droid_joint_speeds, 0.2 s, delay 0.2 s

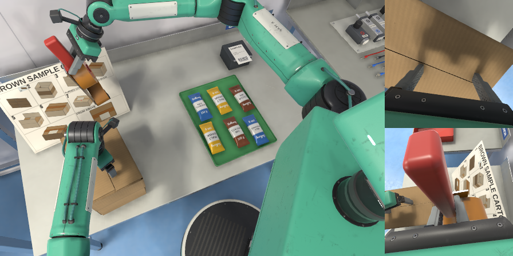R joints 92 38 -90 75 104 -54 -22, 792 -177 402, 38 50 -77, 81 -59 2, 22. L joints 73 14 -83 80 73 -89 -48, 626 4 206, 0 0 -100, -92 39 0, 100. Torso joints 781. Base. Camera 296 197 1051, 11 -45 -88, -92 -38 7

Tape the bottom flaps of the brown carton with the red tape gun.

[-0.28, -0.06, 0.00, 0.06, -0.06, 0.54, -0.06, 1.00, -0.01, 0.00, -0.01, 0.00, -0.01, 0.02, 0.00, 0.09, 0.012, 0.000, 0.000, 0.00]
